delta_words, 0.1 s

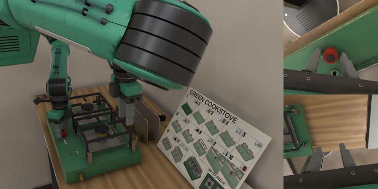R -36 395 686, 0 100 0, 48 0 -88, 40. L -321 635 964, -2 100 1, 22 -1 98, 45. Base. Camera 717, 1 42 91, 100 -3 0

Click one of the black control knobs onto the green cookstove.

R right 0 L up 9 B500500500
